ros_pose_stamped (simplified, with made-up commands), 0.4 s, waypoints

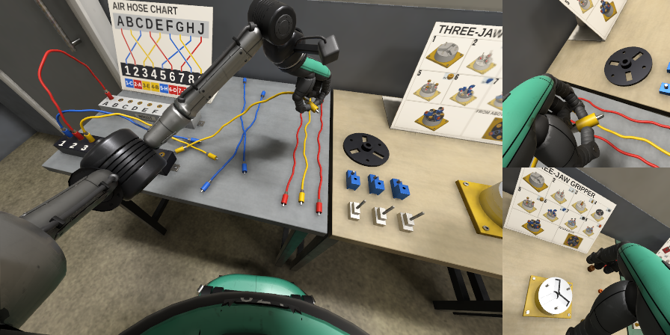R 297 -501 422, 1 0 -100, 86 -51 1, 96, tips 15 -12 123, 21 106 124, 4 106 125, -13 107 122, -28 104 102. L 519 -101 171, -10 -9 -99, -65 76 0, 1, tips 18 -35 105, 18 -58 107, 6 -45 62, -10 -43 56, -22 -42 51. Base. Head 5 48. Camera 127 6 473, 57 6 -82, 8 -100 -1
right_pose: {position: {x: 0.2968, y: -0.5008, z: 0.4220}, orientation: {x: 0.868, y: 0.496, z: 0.003, w: 0.002}}
right_gripper: {position: 0.0960}
right_thumb: {thumb_x: 0.0150, thumb_y: -0.0121, thumb_z: 0.1231}
right_index: {index_x: 0.0211, index_y: 0.1057, index_z: 0.1242}
right_middle: {middle_x: 0.0040, middle_y: 0.1063, middle_z: 0.1253}
right_ring: {ring_x: -0.0125, ring_y: 0.1067, ring_z: 0.1216}
right_little: {little_x: -0.0281, little_y: 0.1044, little_z: 0.1022}
left_pose: {position: {x: 0.5185, y: -0.1009, z: 0.1713}, orientation: {x: 0.344, y: -0.936, z: 0.026, w: 0.064}}
left_gripper: {position: 0.0013}
left_thumb: {thumb_x: 0.0180, thumb_y: -0.0349, thumb_z: 0.1054}
left_index: {index_x: 0.0184, index_y: -0.0575, index_z: 0.1075}
left_middle: {middle_x: 0.0065, middle_y: -0.0449, middle_z: 0.0623}
left_ring: {ring_x: -0.0104, ring_y: -0.0432, ring_z: 0.0557}
left_little: {little_x: -0.0220, little_y: -0.0416, little_z: 0.0514}
base: {forward: 0.0000, left: 0.0000, turn_left: 0.000}
head: {pan: 0.083, tilt: 0.842}

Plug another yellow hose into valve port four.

right_pose: {position: {x: 0.2965, y: -0.5005, z: 0.4223}, orientation: {x: 0.868, y: 0.497, z: 0.003, w: 0.002}}
left_pose: {position: {x: 0.4656, y: -0.0831, z: 0.2718}, orientation: {x: 0.140, y: -0.990, z: 0.000, w: -0.018}}
left_gripper: {position: 0.0000}
left_thumb: {thumb_x: 0.0206, thumb_y: -0.0549, thumb_z: 0.0930}
left_index: {index_x: 0.0237, index_y: -0.0370, index_z: 0.0927}
left_middle: {middle_x: 0.0065, middle_y: -0.0449, middle_z: 0.0622}
left_ring: {ring_x: -0.0102, ring_y: -0.0427, ring_z: 0.0556}
left_little: {little_x: -0.0214, little_y: -0.0411, little_z: 0.0517}
base: {forward: 0.0001, left: -0.0002, turn_left: 0.000}
head: {pan: 0.083, tilt: 0.840}
